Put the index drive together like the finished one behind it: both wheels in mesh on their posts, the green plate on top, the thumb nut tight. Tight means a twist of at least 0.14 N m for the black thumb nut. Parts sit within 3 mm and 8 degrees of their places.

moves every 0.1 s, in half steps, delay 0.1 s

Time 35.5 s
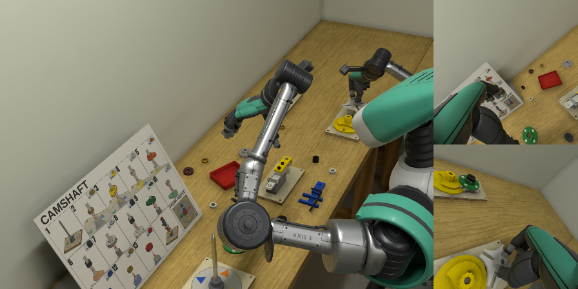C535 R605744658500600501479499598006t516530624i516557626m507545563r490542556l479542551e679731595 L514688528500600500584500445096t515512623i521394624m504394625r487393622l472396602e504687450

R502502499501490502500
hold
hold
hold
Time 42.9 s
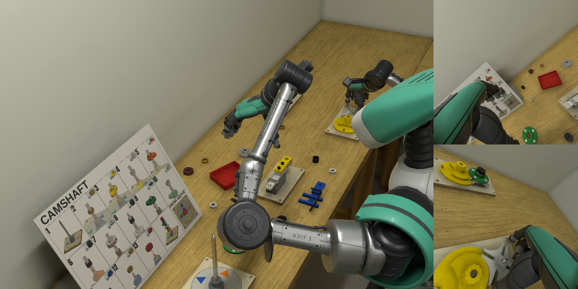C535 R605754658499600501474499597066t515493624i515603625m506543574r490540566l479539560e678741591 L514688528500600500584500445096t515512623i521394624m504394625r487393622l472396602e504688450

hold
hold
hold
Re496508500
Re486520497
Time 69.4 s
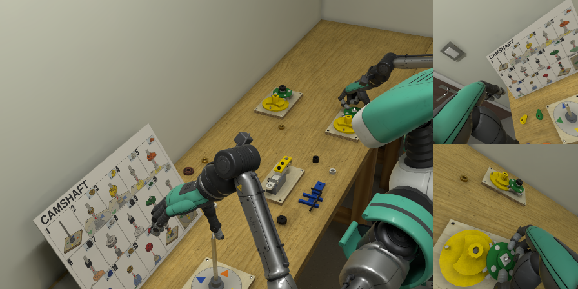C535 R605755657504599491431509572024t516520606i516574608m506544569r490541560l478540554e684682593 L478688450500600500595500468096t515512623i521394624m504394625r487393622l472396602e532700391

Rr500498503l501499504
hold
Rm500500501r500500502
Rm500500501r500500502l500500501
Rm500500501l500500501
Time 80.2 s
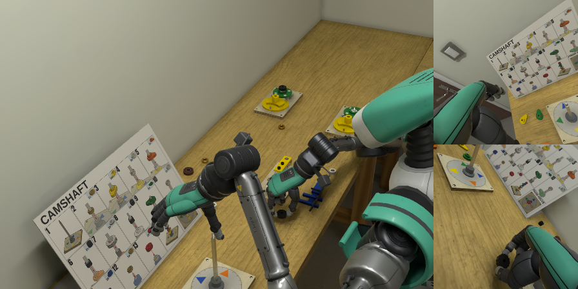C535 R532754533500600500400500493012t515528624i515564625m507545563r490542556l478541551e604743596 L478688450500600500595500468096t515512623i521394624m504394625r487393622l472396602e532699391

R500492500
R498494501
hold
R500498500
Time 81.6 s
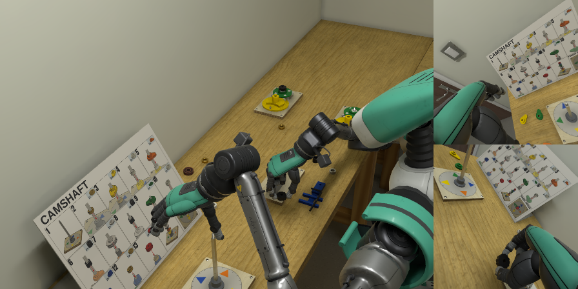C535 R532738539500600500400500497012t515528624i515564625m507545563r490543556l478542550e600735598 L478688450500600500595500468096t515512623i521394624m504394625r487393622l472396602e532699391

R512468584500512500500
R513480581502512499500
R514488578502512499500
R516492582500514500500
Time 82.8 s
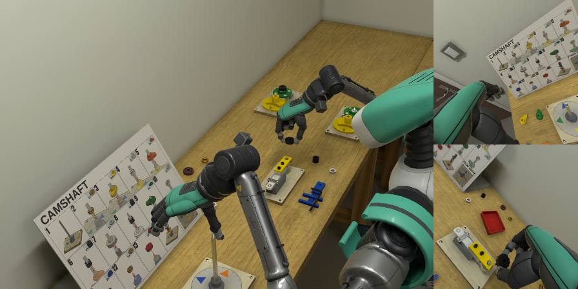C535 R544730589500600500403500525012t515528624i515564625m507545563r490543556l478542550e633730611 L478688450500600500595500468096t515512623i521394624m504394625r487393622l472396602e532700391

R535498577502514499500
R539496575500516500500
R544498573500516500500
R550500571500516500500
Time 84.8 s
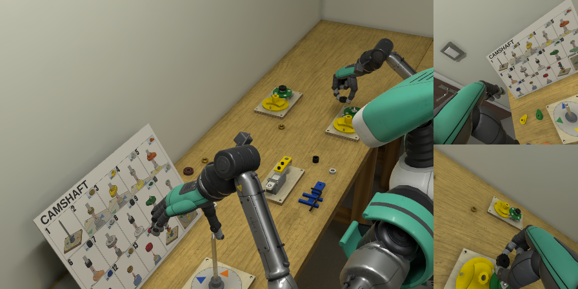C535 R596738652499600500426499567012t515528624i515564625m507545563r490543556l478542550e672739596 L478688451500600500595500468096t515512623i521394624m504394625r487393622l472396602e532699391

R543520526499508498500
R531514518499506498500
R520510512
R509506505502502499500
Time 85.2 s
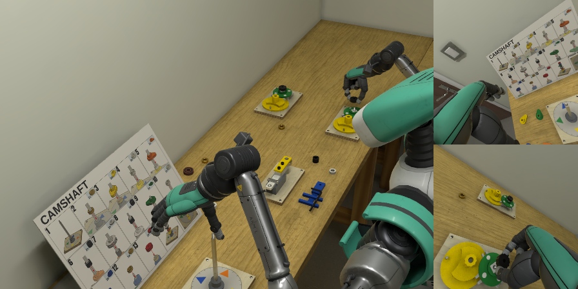C535 R605741657500600500430500571011t515528624i515564625m507545563r490543556l478542550e673741594 L478688450500600500595500468096t515512623i521394624m504394625r487393622l472396602e532699391

R503508501
R499510498
R499512498
R500512500
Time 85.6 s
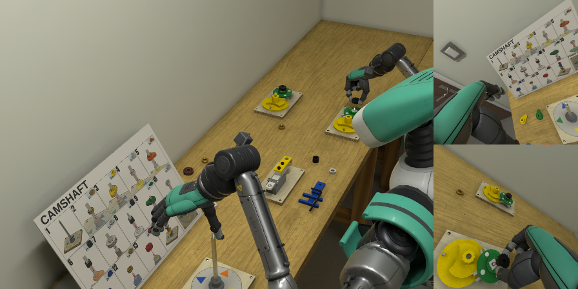C535 R605743657500600500430500571011t515528624i515564625m507545563r490543556l478542550e673743593 L478688450500600500595500468096t515512623i521394624m504394625r487393622l472396602e532699391

R502510499
R499508498
R499504498
hold
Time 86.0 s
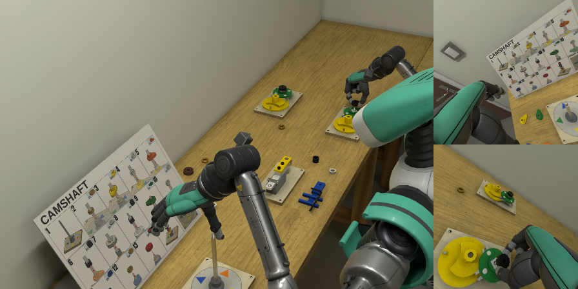C535 R605745657500600500430500571011t515528624i515564625m507545563r490543556l478542550e673743592 L478688450500600500595500468096t515512623i521394624m504394625r487393622l472396602e532699391

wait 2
R500500500
R500502500501500502500
hold
R499502498
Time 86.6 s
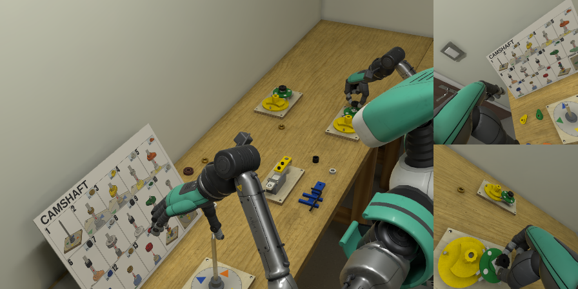C535 R605746657500600501430499571011t515528624i515564625m507545563r490543556l478542550e673744592 L478688450500600500595500468096t515512623i521394624m504394625r487393622l472396602e532699391

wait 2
R500500500
hold
R500502500
R500502500
R500504500
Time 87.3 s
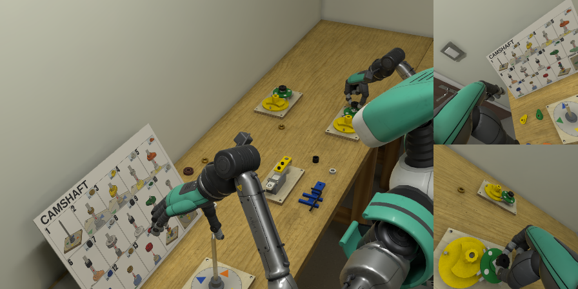C535 R605746657500600501430499571011t515528624i515564625m507545563r490543556l478542550e673744591 L478688450500600500595500468096t515512623i521394624m504394625r487393622l472396602e532699391

hold
R503504501
hold
R503504501
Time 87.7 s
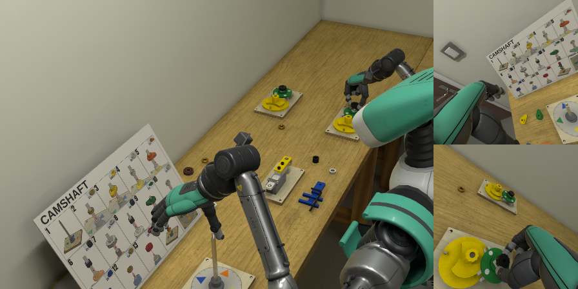C535 R605747657500600501430499571011t515528624i515564625m507545563r490543556l478542550e673745591 L478688450500600500595500468096t515512623i521394624m504394625r487393622l472396602e532699391

R500504500
R500504500
R500504500
hold
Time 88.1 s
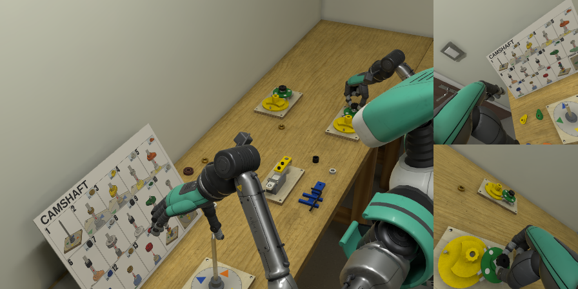C535 R605748657500600501430499571011t515528624i515564625m507545563r490543556l478542550e673745591 L478688450500600500595500468096t515512623i521394624m504394625r487393622l472396602e532699391

R500504500
hold
R500504500
hold
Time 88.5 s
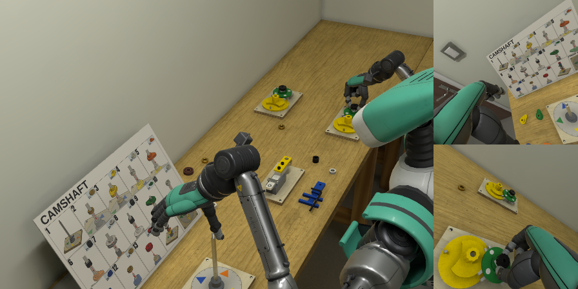C535 R605748657499600501430499571011t515528624i515564625m507545563r490543556l478542550e673745590 L478688450500600500595500468096t515512623i521394624m504394625r487393622l472396602e532699391

R500504500
hold
R500500500
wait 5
Rt501510498i502490498
Rt500502499i500498499m500500501r500500501l500500501
Rt500495500i500505500m500500502r500499502l500499502
Rt497496500i502504500m500500503r500499503
Rt492498500i508502500m500500503l501499502
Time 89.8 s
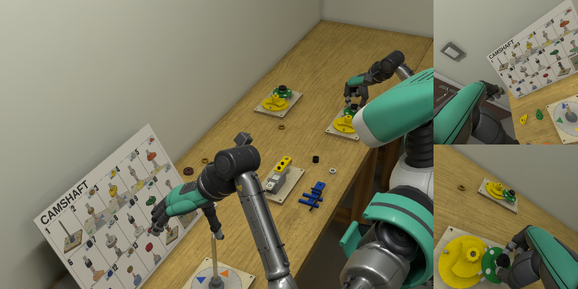C535 R605748657500600501430499571015t515526624i515567625m507545564r490543557l478541552e673745590 L478688450500600500595500468096t515512623i521394624m504394625r487393622l472396602e532699391

Rt486503500i513497500r500500502
Rt486507500i514493500m500500502l501500501
Rt491508500i508492500r500500501l500500501
Rt500509500i501491499m500500502r500500501l500500501
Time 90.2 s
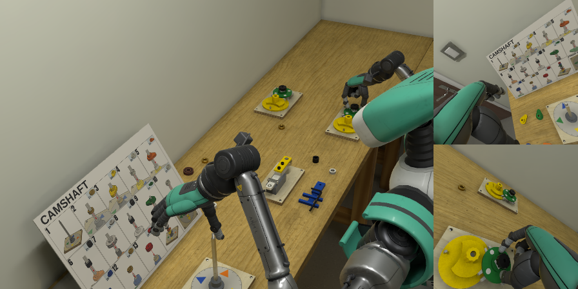C535 R605749657500600501430499571011t500528625i530564626m507545567r490542559l479541553e673745590 L478688450500600500595500468096t515512623i521394624m504394625r487393622l472396602e532699391

Rt506511500i495490498
Rt509510499i494490497r500500501
Rt509506500i495493498l500500501
Rt509506499i495494498
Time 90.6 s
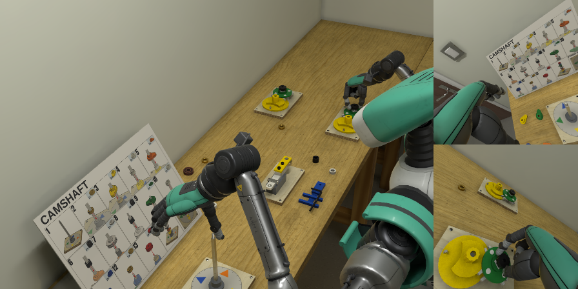C535 R605748657500600501430499571003t501534625i529558625m507545569r490542560l478541554e673745590 L478688450500600500595500468096t515512623i521394624m504394625r487393622l472396602e532699391

Rt510506499
Rt510506498i494494497m500500501
Rt511507498i494494497r500500501
Rt512507498i493493497
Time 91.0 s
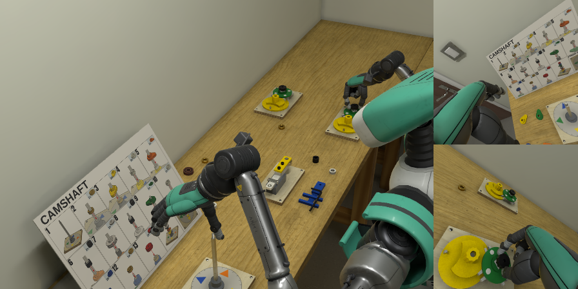C535 R605749657499600501430499571007t504531625i525561626m507545569r490542561l478541555e673745590 L478688450500600500595500468096t515512623i521394624m504394625r487393622l472396602e532699391

Rt512509498i494492497
Ri495491497
Rt508511497
Rt503499499i498501500
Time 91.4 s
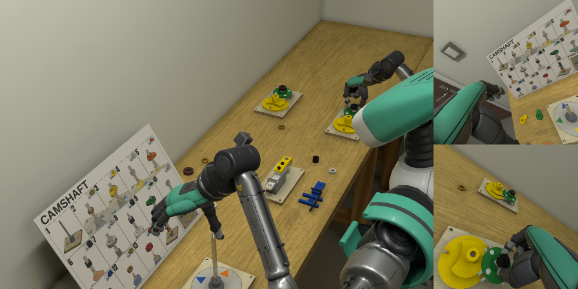C535 R605749657499600501430499571012t513528625i516564626m507545570r490542562l478541555e673745590 L478688451500600500595500468096t515512623i521394624m504394625r487393622l472396602e532699391

Rt501496499i499504500
Ri501504500
Rt495498500i506502500
Rt488502500i511498500
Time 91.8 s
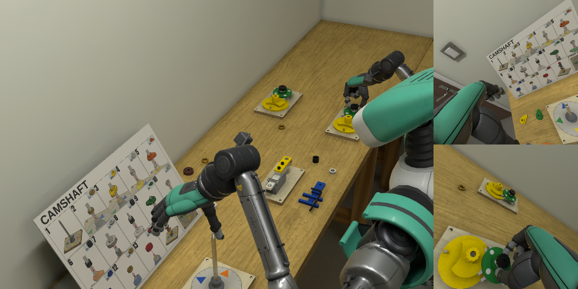C535 R605748657500600501430499571017t514524624i516568626m507545570r490542562l478541555e673745590 L478688450500600500595500468096t515512623i521394624m504394625r487393622l472396602e532699391

Rt485506500i514494500
Rt489509500i511492500
Rt497509500i504492499
Rt504510500i497491498
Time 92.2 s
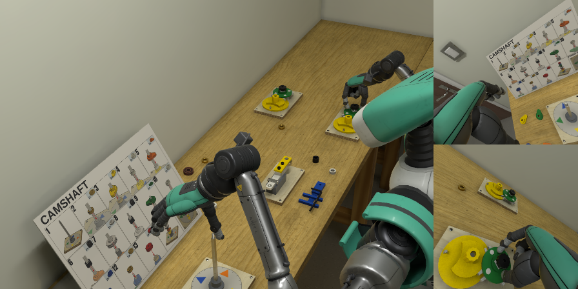C535 R605749657500600501430499571008t499530624i531562626m507545570r490542562l478541555e673745590 L478688450500600500595500468096t515512623i521394624m504394625r487393622l472396602e532699391

Rt508510499i494490497
Rt509507500i495493498
Ri495494498
Rt510506499i495494498
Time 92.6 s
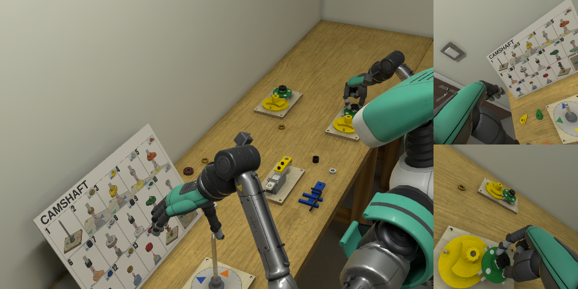C535 R605748657500600501430499571003t501533625i529558625m507545570r490542562l478541555e673745590 L478688450500600500595500468096t515512623i521394624m504394625r487393622l472396602e532699391

Rt510506499i494494498
Rt511506498i494494497
Rt511507498i493494497
Rt512508497i494493497
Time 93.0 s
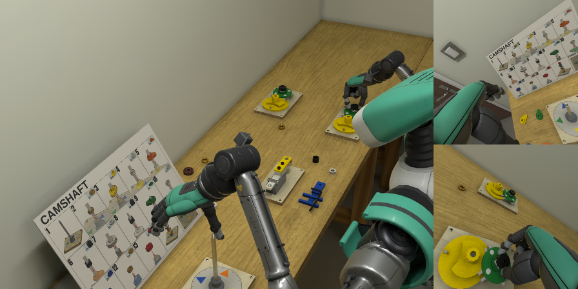C535 R605748657499600501430499571008t505530625i523562626m507545570r490542562l478541555e673745590 L478688450500600500595500469096t515512623i521394624m504394625r487393622l472396602e532699391

Ri495492497
Rt509510497i497491497
Rt504500500i497501500
Rt502497500i498503500
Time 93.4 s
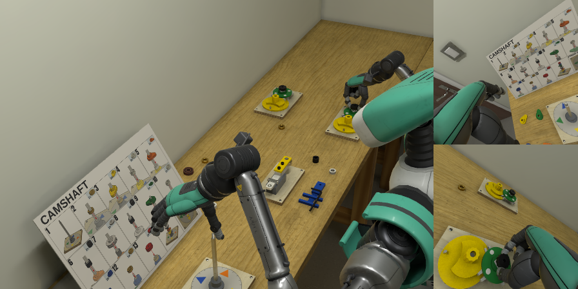C535 R605749657499600501430499571012t513527625i516564625m507545570r490542562l478541555e673745590 L478688451500600500595500468096t515512623i521394624m504394625r487393622l472396602e532699391

Rt501496500i499504500
Rt497498500i503503500
Rt491500500i509500500
Rt486505500i514496500
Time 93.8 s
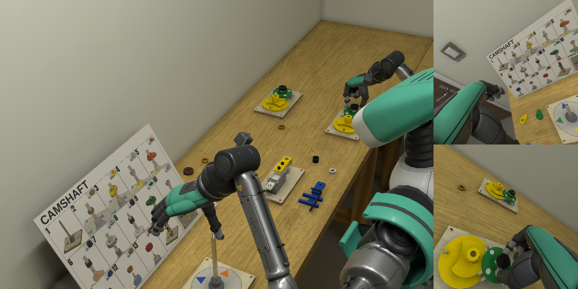C535 R605749657500600501430499571018t513524625i517569626m507545570r490542562l478541555e673745590 L478688450500600500595500468096t515512623i521394624m504394625r487393622l472396602e532699391

Rt486508500i513493500
Rt493508500i507492500
Rt501509499i499491498
Rt508511499i495490498
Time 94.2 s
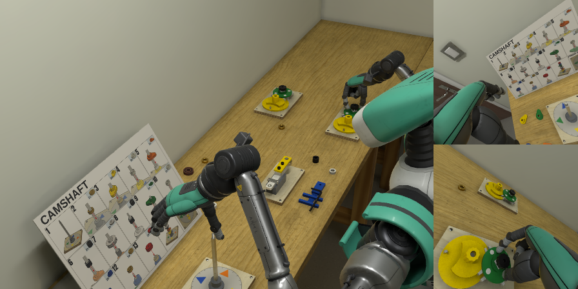C535 R605748657500600501430499571006t498531625i531561626m507545570r490542562l478541555e673745590 L478688450500600500595500468096t515512623i521394624m504394625r487393622l472396602e532699391

Rt508510499i494490498
Rt509506500i495493498
Rt509506499i495494497
Rt510505499i494494497
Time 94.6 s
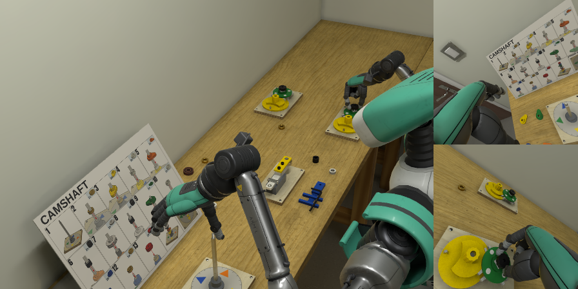C535 R605748657499600501430499571003t501533625i528559626m507545570r490542562l478541555e673745590 L478688450500600500595500468096t515512623i521394624m504394625r487393622l472396602e532699391

Rt511506498i494494497
Rt512507498i494494497
Rt512508498i494493497
Rt511509497i494492497
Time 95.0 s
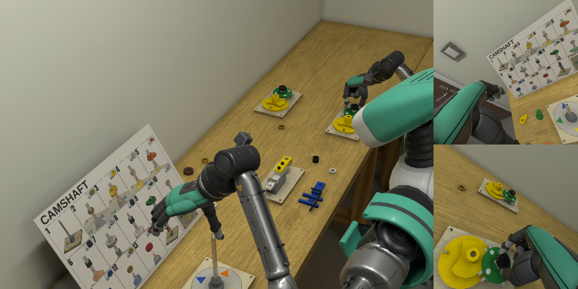C535 R605749657499600501430499571010t507529625i522563626m507545570r490542562l478541555e673745590 L478688450500600500595500469096t515512623i521394624m504394625r487393622l472396602e532699391

Rt510510497
hold
Rt502499500i498502500
Rt501496500i499505500
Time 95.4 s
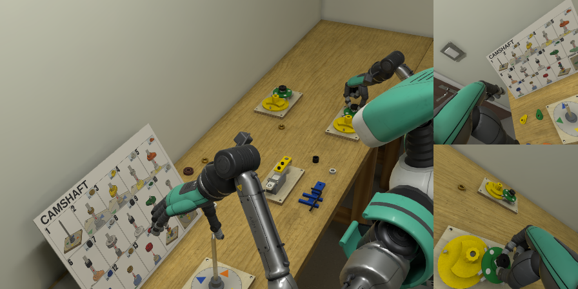C535 R605749657500600501430499571012t514527625i516565625m507545570r490542562l478541555e673745590 L478688451500600500595500468096t515512623i521394624m504394625r487393622l472396602e532699391

Rt499496500i501504500
Rt494499500i507501500
Rt487503500i512497500
Rt485507500i514494500
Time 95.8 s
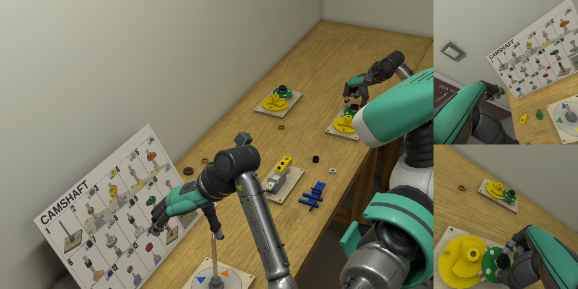C535 R605748657500600501430499571017t511524625i520568626m507545570r490542562l478541555e673745590 L478688450500600500595500468096t515512623i521394624m504394625r487393622l472396602e532699391

Rt490508500i509493500
Rt498509499i502492499
Rt505510499i496490498
Rt508510499i494489497
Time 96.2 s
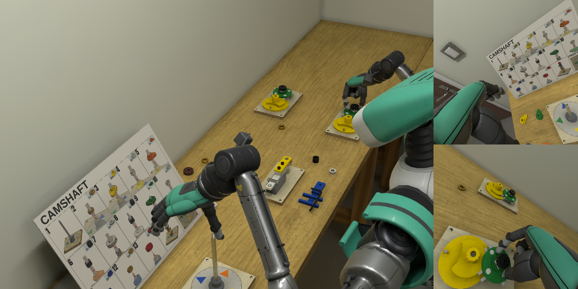C535 R605748657500600501430499571004t499533624i530559625m507545570r490542562l478541555e673745590 L478688450500600500595500468096t515512623i521394624m504394625r487393622l472396602e532699391

Rt509506500i495493498
Rt509506500
Rt510505499i495494498
Rt511506499i495494498
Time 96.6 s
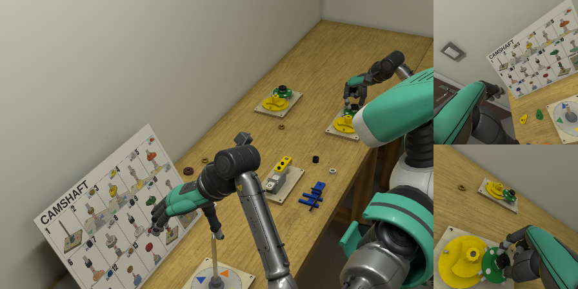C535 R605748657499600501430499571004t501533625i527559625m507545570r490542562l478541555e673745590 L478688450500600500595500468096t515512623i521394624m504394625r487393622l472396602e532699391

Rt512506498i494494497
Rt512507498i494494497
Rt511508498i493493497
Rt510509497
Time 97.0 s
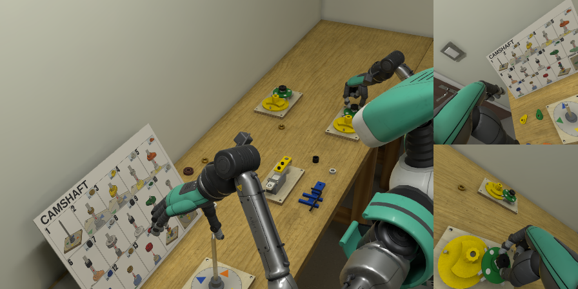C535 R605749657499600501430499571010t508529625i521563626m507545570r490542562l478541555e673745590 L478688451500600500595500468096t515512623i521394624m504394625r487393622l472396602e532699391

Rt509510497i497491497
Rt504499500i498501500
Rt502497500i498504500
Rt501496500i499504500
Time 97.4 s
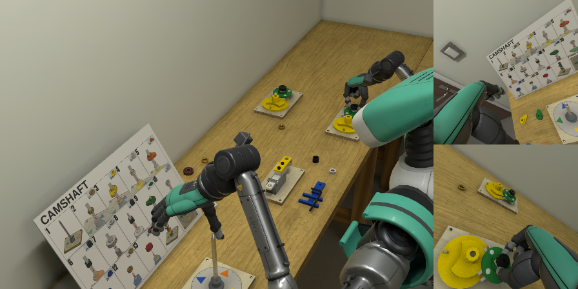C535 R605749657499600501430499571014t514527625i516566626m507545570r490542562l478541555e673745590 L478688451500600500595500468096t515512623i521394624m504394625r487393622l472396602e532699391

Rt496498500i504502500
Rt490501500i511499500
Rt485505500i514495500
Rt487508500i512493500
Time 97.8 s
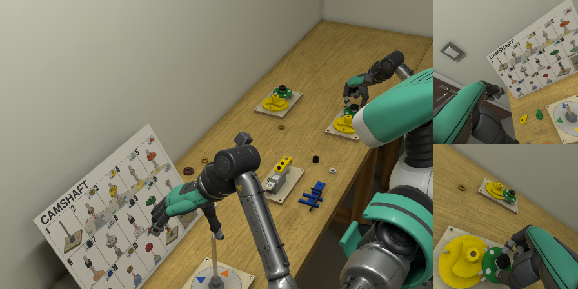C535 R605749657500600501430499571016t507525625i523568626m507545570r490542562l478541555e673745590 L478688450500600500595500468096t515512623i521394624m504394625r487393622l472396602e532699391

Rt495509499i505492499
Rt503510499i498491498
Rt508511499i494490498
Rt510507500
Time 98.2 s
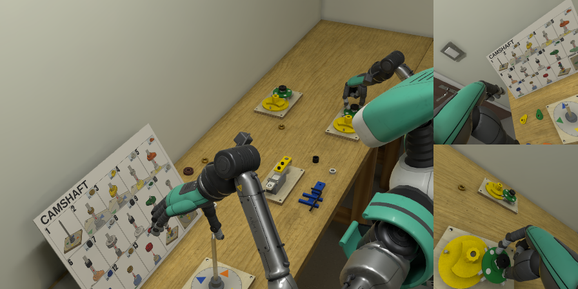C535 R605749657500600501430499571003t500534624i530558625m507545570r490542562l478541555e673745590 L478688450500600500595500468096t515512623i521394624m504394625r487393622l472396602e532699391

R500500500t509506500i495493498
Rt509506499i495494497
Rt510506499i495494497
Rt511506498i494494497
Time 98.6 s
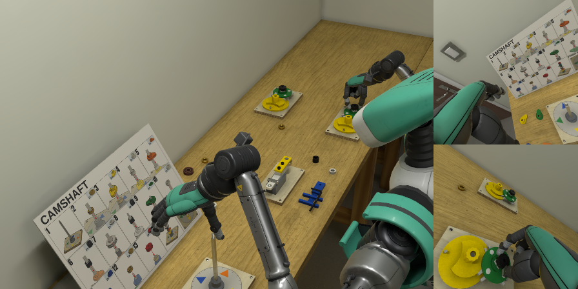C535 R605748657499600501430499571005t502532625i527560626m507545570r490542562l478541555e673745590 L478688450500600500595500468096t515512623i521394624m504394625r487393622l472396602e532699391

Rt512507498i494494497
Rt512508498i493493497
Rt511509497i494492497
Rt510510497
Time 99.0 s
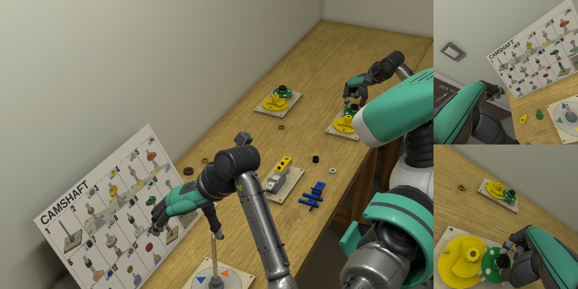C535 R605749657499600501430499571011t509528625i519564625m507545570r490542562l478541555e673745590 L478688450500600500595500469096t515512623i521394624m504394625r487393622l472396602e532699391

Rt505500500i497500500
Rt502498500i498503500
Rt501496500i499504500
Rt498497500i502503500
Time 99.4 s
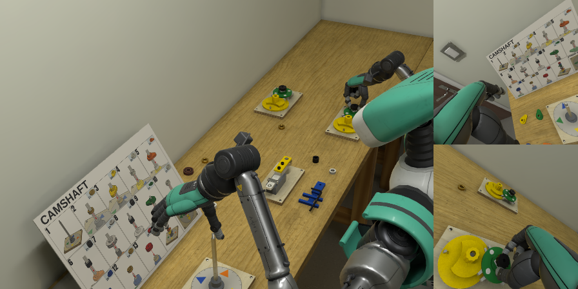C535 R605749657499600501430499571015t514526625i515567626m507545570r490542562l478541555e673745590 L478688450500600500595500468096t515512623i521394624m504394625r487393622l472396602e532699391

Rt492500500i508500500
Rt486504500i513496500
Rt486507500i514493500
Rt492508500i509493500
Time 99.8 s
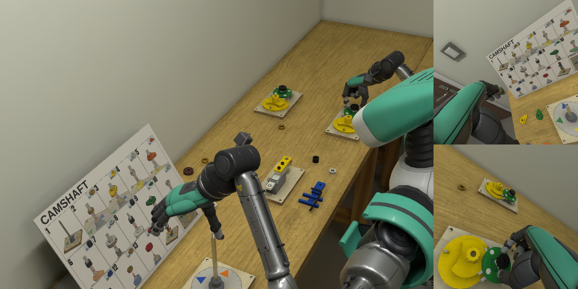C535 R605749657500600501430499571014t504526625i526566626m507545570r490542562l478541555e673745590 L478688450500600500595500468096t515512623i521394624m504394625r487393622l472396602e532699391

Rt500509499i501492499
Rt507511499i495490498
Rt508510499i493490498
Rt509506500i495493498
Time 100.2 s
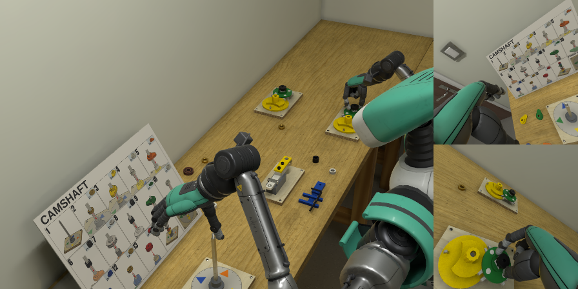C535 R605749657500600501430499571002t500534624i529558625m507545570r490542562l478541555e673745590 L478688450500600500595500468096t515512623i521394624m504394625r487393622l472396602e532699391

Ri495494498
Rt510506499i495494497
Rt511506498i495494497
Rt511507498i494494497
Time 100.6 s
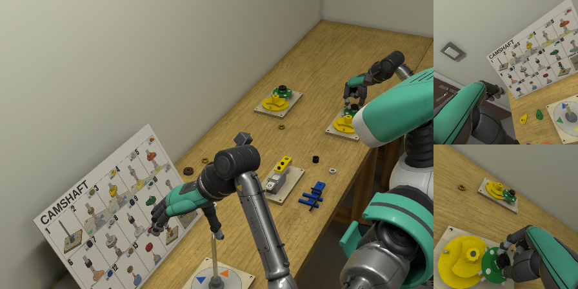C535 R605749657499600501430499571006t503532625i526560626m507545570r490542562l478541555e673745590 L478688450500600500595500468096t515512623i521394624m504394625r487393622l472396602e532699391

Rt512507498i494493497
Ri494492497
Rt510510497i495491497
hold
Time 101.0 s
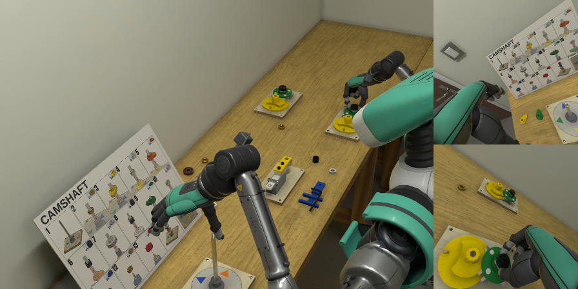C535 R605749657499600501430499571011t511528625i519564626m507545570r490542562l478541555e673745590 L478688451500600500595500469096t515512623i521394624m504394625r487393622l472396602e532699391

Rt504499500i498502500
Rt502496500i499504500
Rt500496500i500504500
Rt495498500i505502500
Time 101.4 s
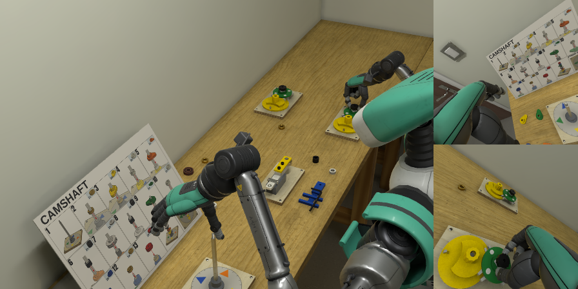C535 R605749657499600501430499571016t515525625i515567626m507545570r490542562l478541555e673745590 L478688450500600500595500468096t515512623i521394624m504394625r487393622l472396602e532699391

Rt488502500i511498500
Rt485506500i514494500
Rt489509499i511492499
Rt496509499i504492499
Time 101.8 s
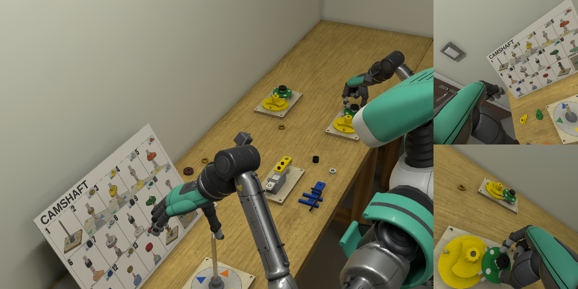C535 R605749657500600501430499571013t501527625i528565626m507545570r490542562l478541555e673745590 L478688450500600500595500468096t515512623i521394624m504394625r487393622l472396602e532699391

Rt504510499i497491498
Rt508510499i494490498
Rt509507500i495493498
Rt509506500
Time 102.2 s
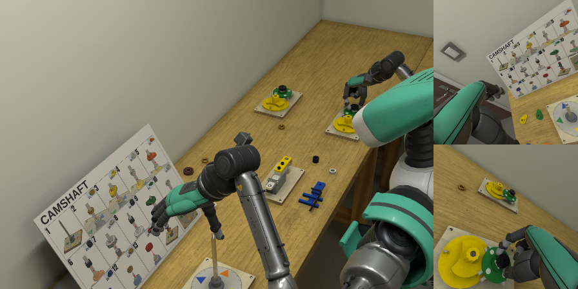C535 R605749657500600501430499571002t501534624i529558625m507545570r490542562l478541555e673745590 L478688450500600500595500468096t515512623i521394624m504394625r487393622l472396602e532699391

Rt509506500i495494498
Rt510506499i494494498
Rt511506498i493494497
Rt512507498i494494497
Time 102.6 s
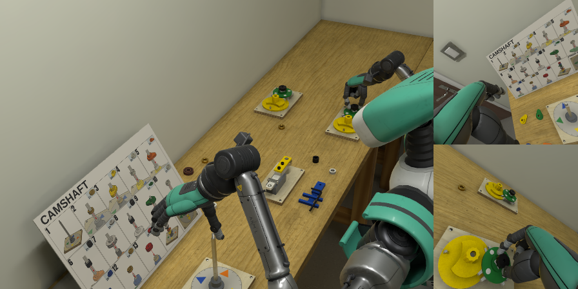C535 R605748657499600501430499571006t503531625i525561626m507545570r490542562l478541555e673745590 L478688450500600500595500469096t515512623i521394624m504394625r487393622l472396602e532699391

Rt512508498i494493497
Rt511509497i495492497
Rt509510497i496491497
Rt504500500i497500500
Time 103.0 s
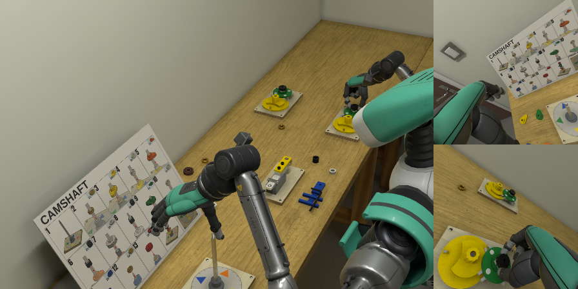C535 R605749657500600501430499571012t512528625i517565626m507545570r490542562l478541555e673745590 L478688451500600500595500468096t515512623i521394624m504394625r487393622l472396602e532699391

Rt502497500i499503500
Rt501496500i500504500
Rt497497500i503503500
Rt491500500i509500500
